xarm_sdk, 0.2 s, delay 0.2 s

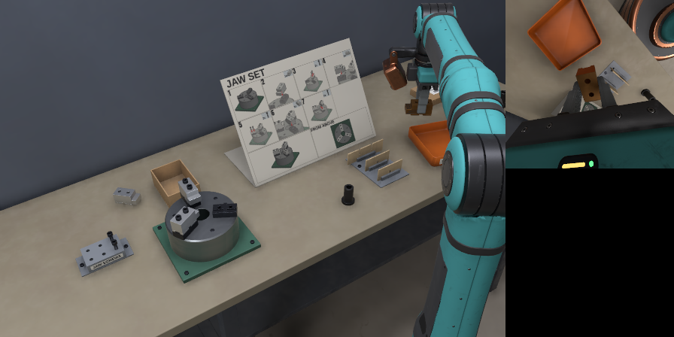R 375 -466 172, 0 0 -100, -56 83 0, 30. Camera -68 611 858, 56 -55 -62, -74 -67 -7
arm.set_servo_cartesian([374.6, -466.2, 171.9, 180.0, 0.1, -145.9])
arm.set_gripper_position(230)

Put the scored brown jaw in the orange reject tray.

arm.set_servo_cartesian([358.4, -515.5, 138.1, 180.0, 0.1, -145.9])
arm.set_gripper_position(0)
